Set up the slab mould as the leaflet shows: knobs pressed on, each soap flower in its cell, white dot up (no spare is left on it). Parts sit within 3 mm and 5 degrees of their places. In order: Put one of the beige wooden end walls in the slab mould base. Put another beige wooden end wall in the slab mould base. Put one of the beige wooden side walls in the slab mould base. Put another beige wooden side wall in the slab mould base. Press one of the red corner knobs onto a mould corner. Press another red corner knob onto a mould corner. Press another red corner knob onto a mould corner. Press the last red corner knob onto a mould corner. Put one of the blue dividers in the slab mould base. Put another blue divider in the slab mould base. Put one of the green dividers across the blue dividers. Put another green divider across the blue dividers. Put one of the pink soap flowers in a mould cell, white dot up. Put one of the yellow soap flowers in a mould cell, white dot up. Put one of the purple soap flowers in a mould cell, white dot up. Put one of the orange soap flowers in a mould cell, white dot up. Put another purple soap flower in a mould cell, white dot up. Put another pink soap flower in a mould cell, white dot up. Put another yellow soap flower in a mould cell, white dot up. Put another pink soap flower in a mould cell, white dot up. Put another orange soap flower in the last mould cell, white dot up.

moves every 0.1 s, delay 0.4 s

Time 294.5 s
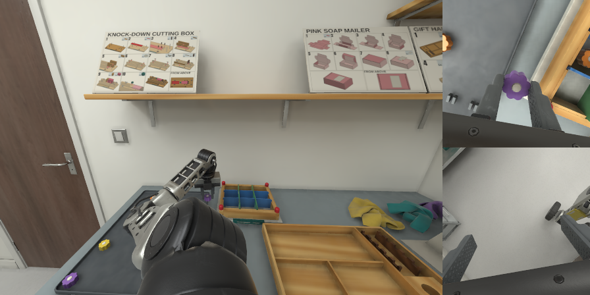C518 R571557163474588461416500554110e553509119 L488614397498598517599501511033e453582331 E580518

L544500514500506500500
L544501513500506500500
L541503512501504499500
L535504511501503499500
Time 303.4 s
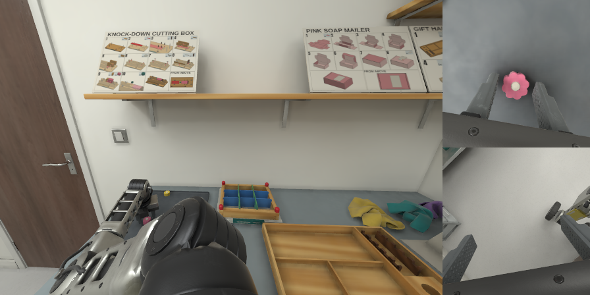C518 R571557163474588461416500554110e553509120 L415636382486595528590500544045e435590295 E580518

L500500500500500500496
hold
L500500500500500500496
hold
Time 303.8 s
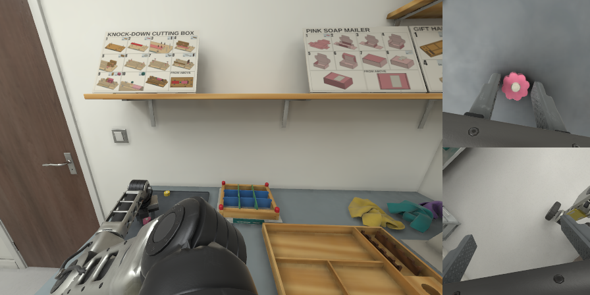C518 R571557163474588461416500554110e553509120 L415636382486595528590500544041e435590295 E580518

L500500500500500500496
hold
L500500500500500500496
hold
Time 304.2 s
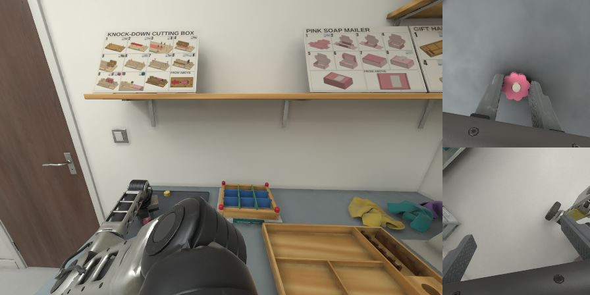C518 R571557163474588461416500554110e553509120 L415636382486595528590500544033e435590295 E580518

hold
L500490500
L503479500
L516478497500502500500
L531483494500505499500e502504494
L539489491500506499500
L543495491499506500500
L545498491499506500500
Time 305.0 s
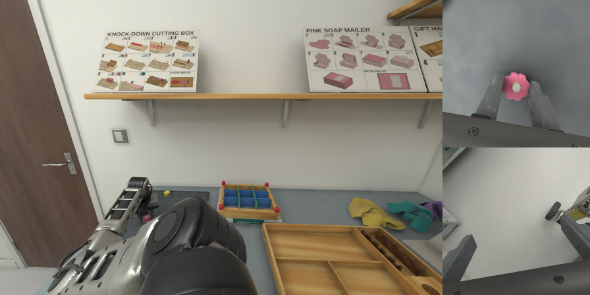C518 R571557163475588461416500554110e553509120 L418629381486595528590500543033e433588295 E580518

L545498490500506499500
L545498490500506499500e508510498
L546498491499506500500e509510502
L546497492499506500500e508508506
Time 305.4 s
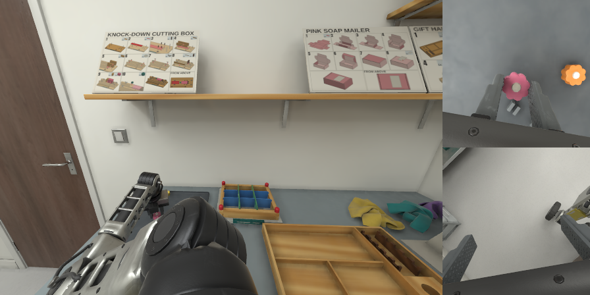C518 R571557163475588461416500554110e553509120 L434626378488595529593501536033e435592292 E580518

L545496493500506500500
L545494495500506500500
L546493497500506499500e504498518
L546493497500507499500e501493522
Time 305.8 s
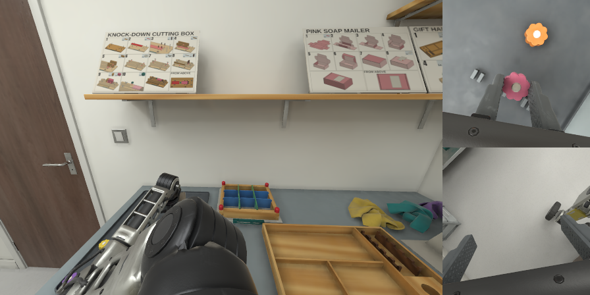C518 R571557163475588461416500554110e553509119 L456625374491595530597501526033e439596292 E580518

L545493497499507500500e505495524
L545492499500506500500e507493529
L545491502500505499500e507489533
L544490505500506499500e512488536
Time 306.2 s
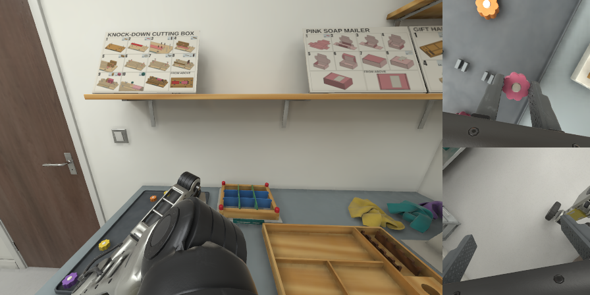C518 R571557163474588461416500554110e553509119 L474623372494595531598500518033e440595300 E580518

L543488510500506500500e514482540
L542489514500505500500e519482540
L541491517500505500500e524486537
L540494521500504499500
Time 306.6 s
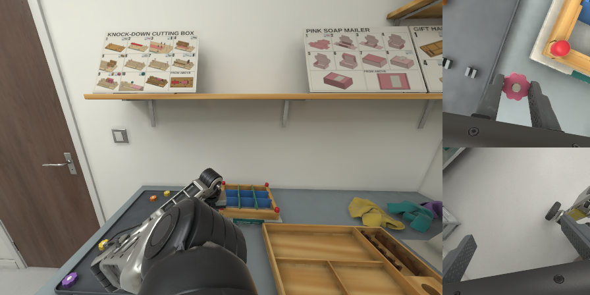C518 R571557163474588461416500554110e553509120 L496618373497595531600500508033e444591314 E580518

L537497525500503499500
L536499528
L536500528500502500500
L537500528500503500500
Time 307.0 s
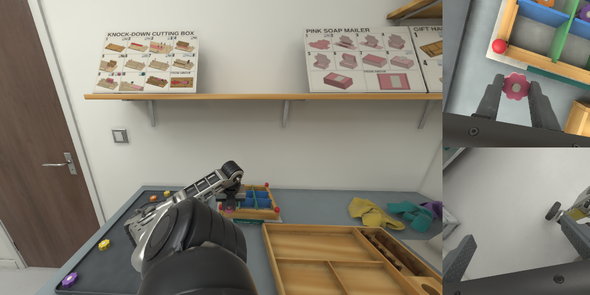C518 R571557163474588461416500554110e553509120 L512614379499595531600501501033e454584331 E580518

L536500527500503499500
L535500526501503499500
L534501525501503499500e532474517
L528501522e528476513
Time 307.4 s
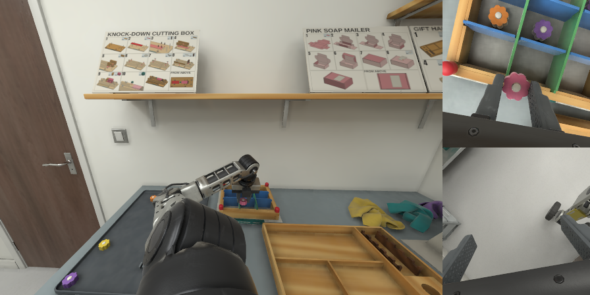C518 R571557163475588461416500554110e553509119 L530614393499595530600501498033e468576343 E580518

L521502517e522481509
L516503514e520495504
L515503513
L515505512
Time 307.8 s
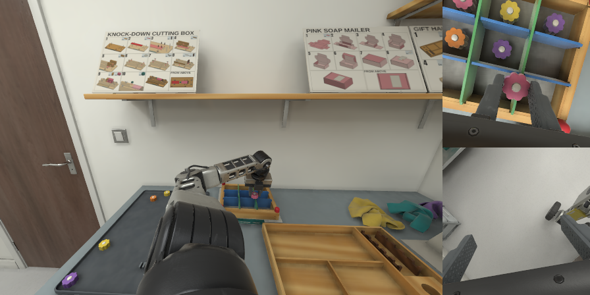C518 R571557163475588461416500554110e553509119 L544615404501595531600501495033e481564351 E580518

L512504508
L506502503
hold
hold
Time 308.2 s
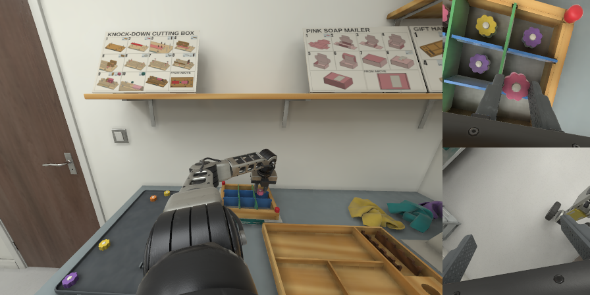C518 R571557163475588461416500554110e553509120 L550616409501595531600500495033e490565352 E580518

hold
L500502500
L500505500
L500510500
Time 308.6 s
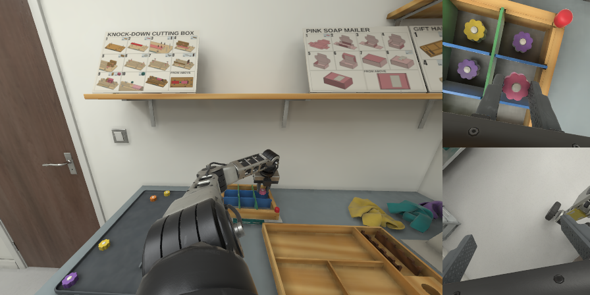C518 R571557163474588461416500554110e553509120 L552616410502595531600500494033e492567351 E580518

L500513500
L500515500
L500516500
L500516500
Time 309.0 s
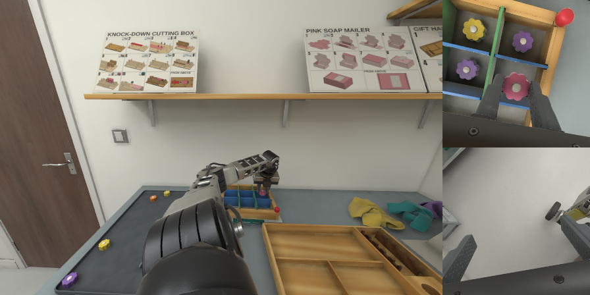C518 R571557163474588461416500554110e553509120 L552619411502595531600500494033e492568351 E580518

L500515500
L500513500
L500511500
L500508500
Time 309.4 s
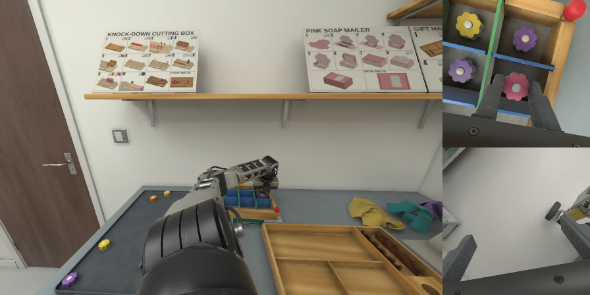C518 R571557163474588461416500554110e553509120 L552626410502595531600500494033e493570350 E580518

L500506500
L500504501
L500503500
hold
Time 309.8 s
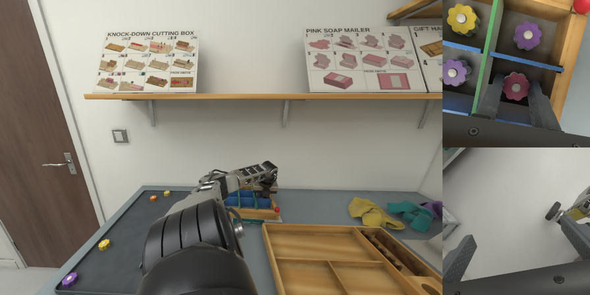C518 R571557163474588461416500554110e553509120 L552631411502595531600500494033e494572349 E580518

hold
L500501500500500500515
L500501500500500500505
hold
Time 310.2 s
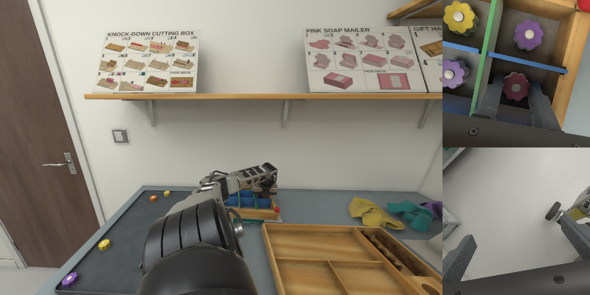C518 R571557163474588461416500554110e553509120 L552632411502595531600500494033e494573349 E580518

hold
hold
hold
L500496500
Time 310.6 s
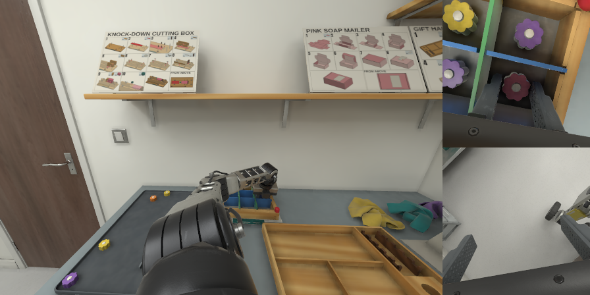C518 R571557163474588461416500554110e553509120 L552632411502595531600500494038e494573349 E580518

L500492500
L500488500
L500485500
L500481500
L501479500
L501480500
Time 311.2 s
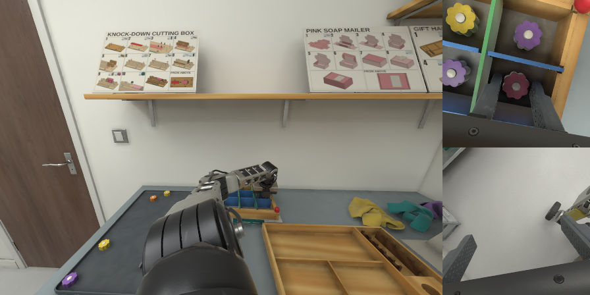C518 R571557163474588461416500554110e553509120 L552629411502595531600500494038e494572350 E580518

L500483500
L500486501
L500489500
L500494500
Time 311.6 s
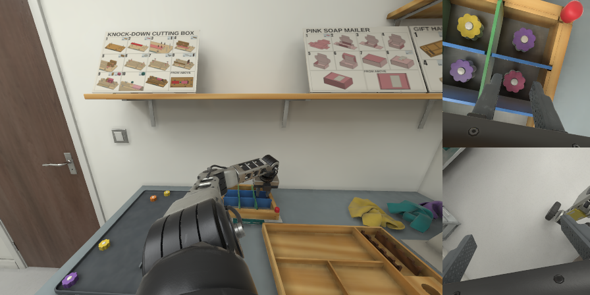C518 R571557163474588461416500554110e553509120 L552620410502595531600500494038e493568351 E580518

hold
hold
hold
Le502506498
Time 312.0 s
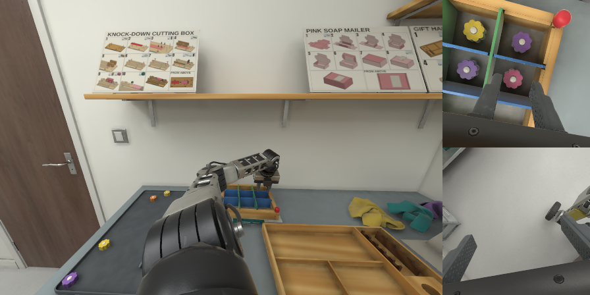C518 R571557163474588461416500554110e553509120 L552615411502595531600500494038e492566352 E580518

Le504513496
Le506516495
Le507516494
Le507514495
hold
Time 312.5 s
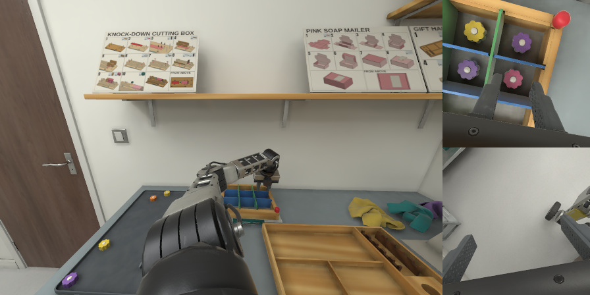C518 R571557163475588461416500554110e553509120 L552616411502595531600500494038e493569351 E580518

hold
hold
hold
L489500497500499500508
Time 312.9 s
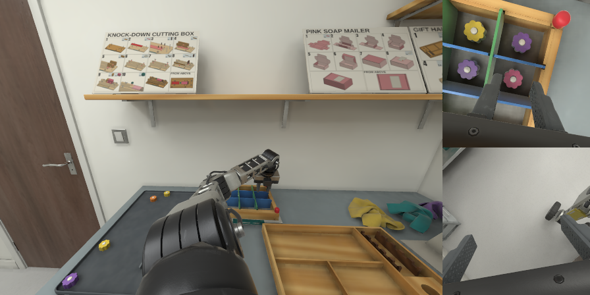C518 R571557163474588461416500554110e553509120 L552616411502595531600500494038e495574349 E580518

L477500493e475503499
L467500490500498500500e468510494
L461501488499497500500e465514490
L457500487499496500500e465516487
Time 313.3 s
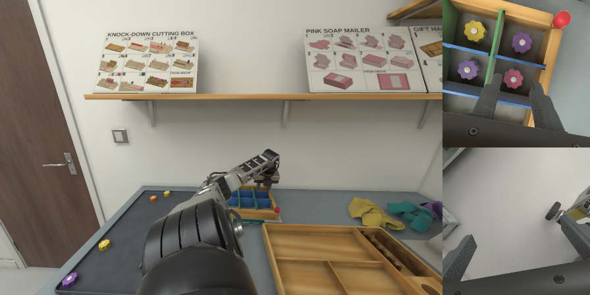C518 R571557163474588461416499554110e553509119 L548616410501595531600500495046e493574349 E580518

L455498486500496501500
L454498486500496501500e465513483
L453499486500495501500e463506483
L454499485499493501500e462501482
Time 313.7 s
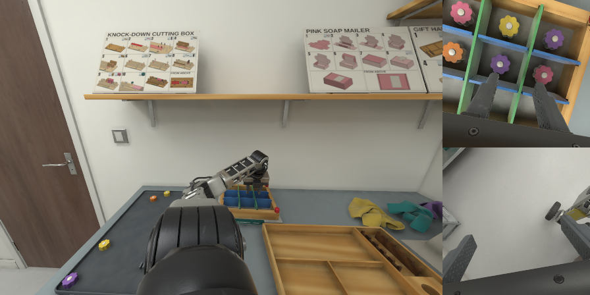C518 R571557163474588461416499554110e553509119 L532616404500595531600500500046e478580345 E580518

L455499483499492500500e465500481
L455500483499490500500e470505478
L455501483499489500500
L456501482499489500500
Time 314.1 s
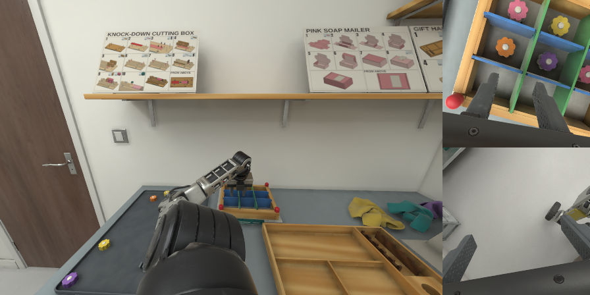C518 R571557163474588461416500554110e553509120 L512614398498595531600500508046e462583337 E580518

L456501482499489501500
L456502482498489501500
L456504483498488500500
L456508484498488499500
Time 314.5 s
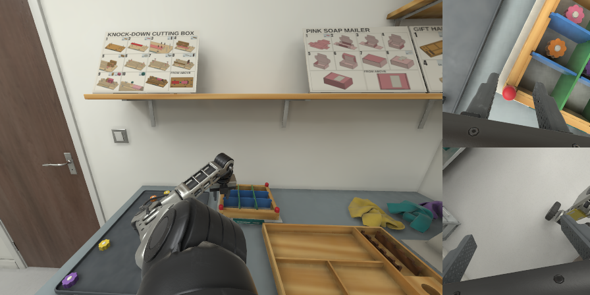C518 R571557163474588461416500554110e553509120 L494614391494595530598499522046e450586326 E580518

L456511484498487500500
L457511484498487500500
L457511485498486499500
L456511484499486499500
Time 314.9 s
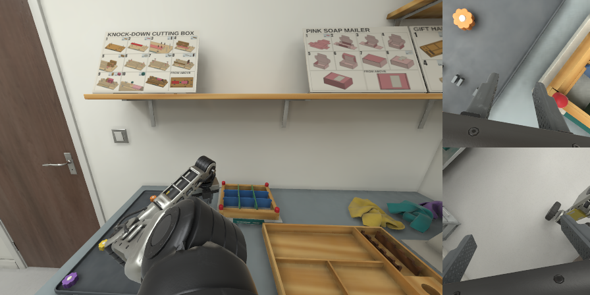C518 R571557163474588461416500554110e553509120 L475616383489596526592500539046e442589313 E580518

L455510484499487500500
L455509484498486499500
L455507484498485499500
L456505484499485499500e496501481
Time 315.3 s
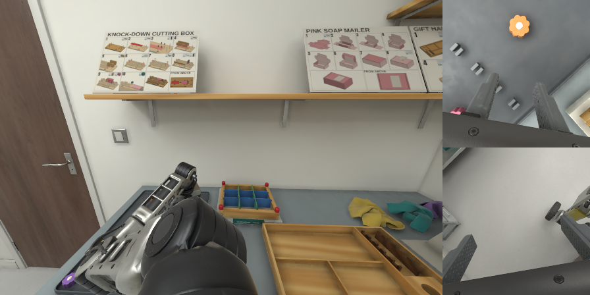C518 R571557163474588461416500554110e553509120 L456621376486597521582500557046e437591301 E580518

L456504485499485499500e497501484
L456505484499484499500
L456504484499484500500
L455503484499485500500
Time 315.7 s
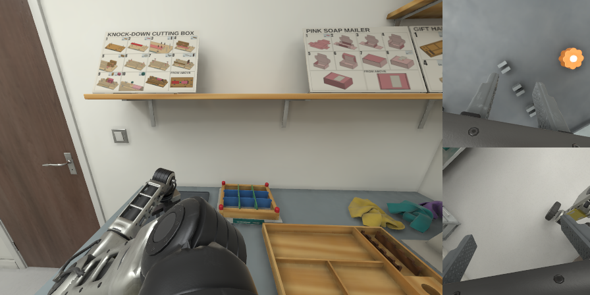C518 R571557163474588461416500554110e553509120 L434624368483597515565500576046e435591292 E580518

L455503484499485499500
L456504484500484499500
L457504484500484499500e498497496
L460503485500486499500e500500501
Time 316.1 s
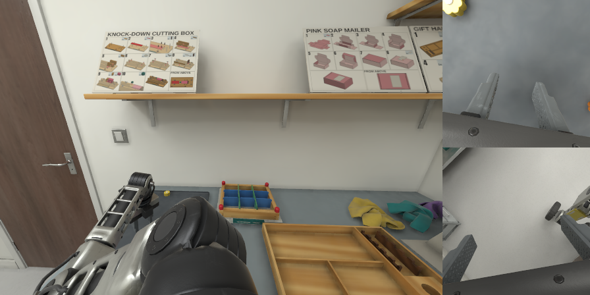C518 R571557163474588461416500554110e553509120 L416626362482598510548500588046e432589286 E580518

L465502487500488499500e499498503
L473502491499490500500e498496503
L480502494499493500500
L489501497500496500500
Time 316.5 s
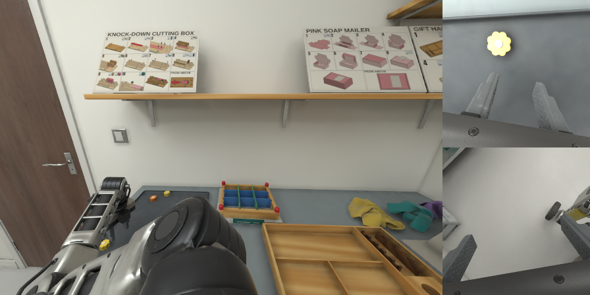C518 R571557163474588461416500554110e553509120 L396627354483598505525499597046e431587285 E580518

hold
hold
L500500500
hold
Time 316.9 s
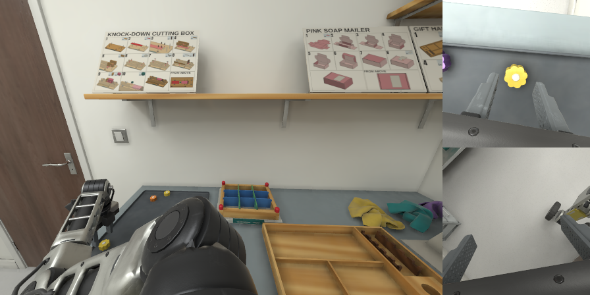C518 R571557163474588461416500554110e553509120 L389628351483599503516500599046e430586286 E580518

L500505500
L500511500
L500515501
L500515501
L501513501
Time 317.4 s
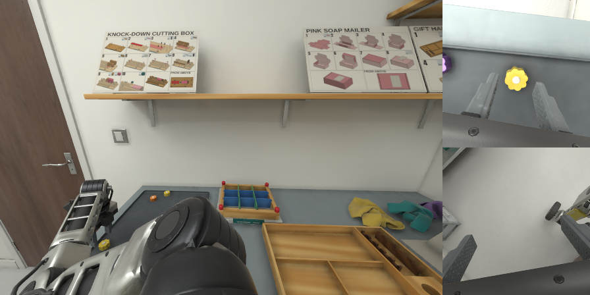C518 R571557163474588461416500554110e553509120 L389630351483598503516500599046e430586286 E580518

L501510500
L500506500
hold
hold
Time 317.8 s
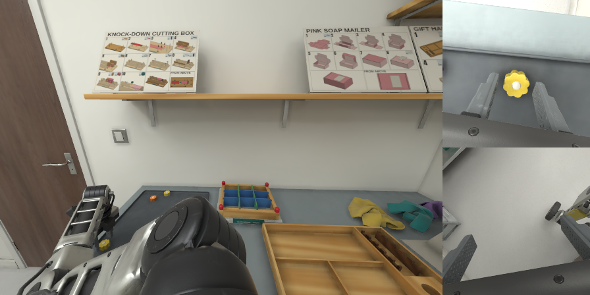C518 R571557163474588461416500554110e553509120 L389635352483598503516500599046e431588286 E580518

hold
L500500500500501500496
hold
L500500500500500500496
hold
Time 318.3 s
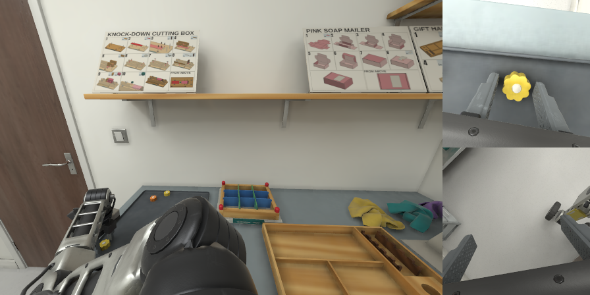C518 R571557163474588461416500554110e553509120 L389637352483598503516500599046e432588286 E580518

L500500500500500500496
hold
L500500500500500500496
hold
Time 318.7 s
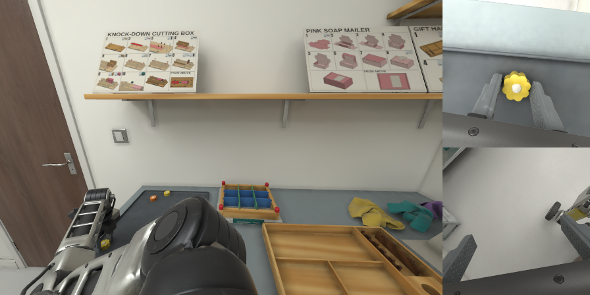C518 R571557163474588461416500554110e553509120 L389637352483598503516500599038e432588286 E580518

L500500500500500500496
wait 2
L500489500
L503479501500501500500
L514477507500506500500e499498501
L526482513500512500500
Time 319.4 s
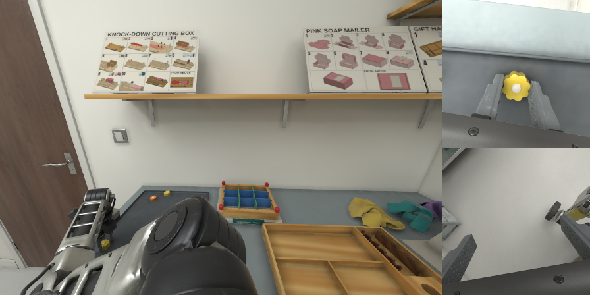C518 R571557163474588461416500554110e553509120 L389637352483598503516500599033e432588286 E580518

L534489518500515500500
L538495519499517500500
L539497520500517499500
L539497521500517499500e505505510
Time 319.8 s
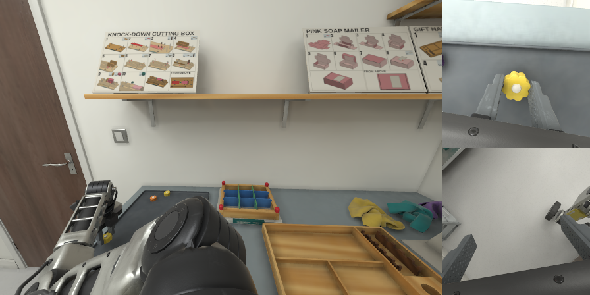C518 R571557163475588461416500554110e553509120 L396627356483598505528500596033e431587286 E580518

L538497520500518500500e506505512
L537497520500518500500
L537497520500517500500
L538497520500517500500
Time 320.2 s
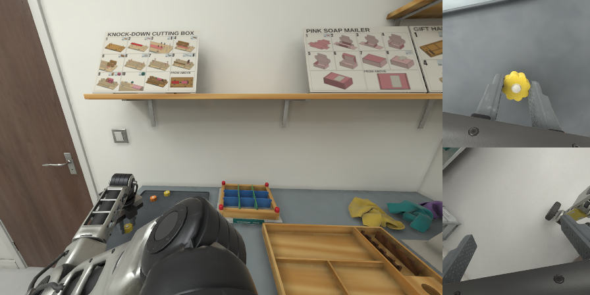C518 R571557163475588461416500554110e553509120 L411626363485598509549500587033e432588290 E580518

L539498520500517499500
L539498520500517499500
L538496520500517500500e507500520
L538494519500517500500e508500521
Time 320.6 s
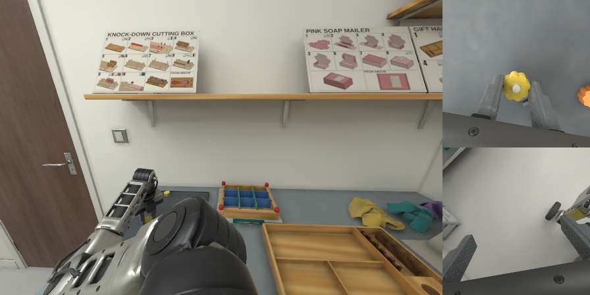C518 R571557163475588461416500554110e553509120 L428625372487598512571501571033e434589296 E580518

L538492519500517500500e508497523
L538490520500518500500
L538489521500518499500
L538489520500517499500
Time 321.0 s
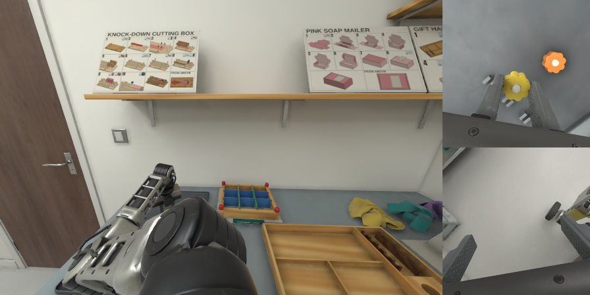C518 R571557163474588461416500554110e553509120 L447622382491598515588501547033e437588305 E580518

L538489519500517500500
L538489519500517500500
L539490517500516500500
L542492514500514500500
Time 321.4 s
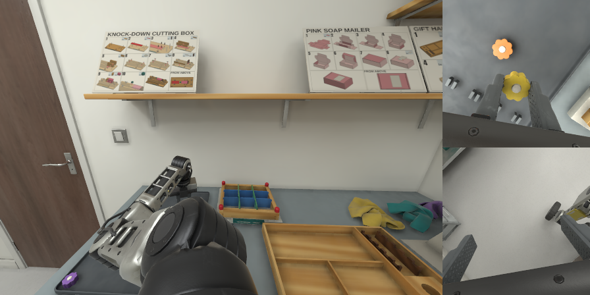C518 R571557163474588461416500554110e553509119 L461618390495599517597500525033e441585316 E580518

L544495508501509500500
L544498501501505499500e518501515
L544500497500503499500
L544502497500502500500
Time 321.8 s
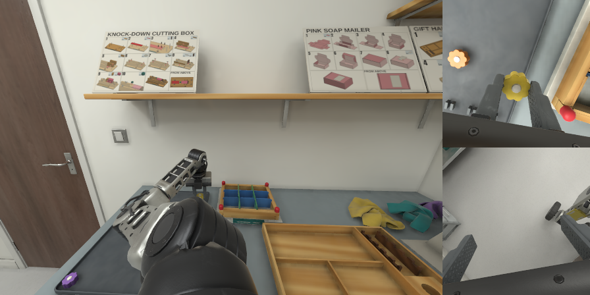C518 R571557163475588461416500554110e553509120 L481614398499599517600501500033e447580327 E580518

L541503497500502500500
L535504497
L526505498
L518506498
